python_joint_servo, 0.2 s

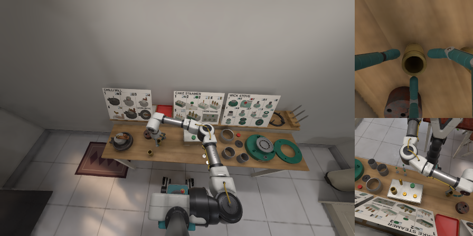R joints 81 -1 -90 76 -101 88 133, 456 190 71, 0 0 -100, -55 83 0, 52, tips 0 -32 200, 28 16 199, -28 16 200. Torso joints 366. Base. Camera 73 1 1078, 54 3 -84, 5 -100 0
arm.servo_j([1.413, -0.018, -1.565, 1.325, -1.761, 1.535, 2.329])
arm.gripper.move(0.052)
arm.move_thumb(0.000, -0.032, 0.200)
arm.move_index(0.028, 0.016, 0.199)
arm.move_middle(-0.028, 0.016, 0.200)
torso.move(0.366)
base.move(0.000, 0.000, 0.000)

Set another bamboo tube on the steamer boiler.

arm.servo_j([1.406, -0.020, -1.570, 1.320, -1.766, 1.529, 2.326])
arm.move_thumb(0.000, -0.033, 0.200)
arm.move_index(0.028, 0.016, 0.200)
arm.move_middle(-0.028, 0.017, 0.200)
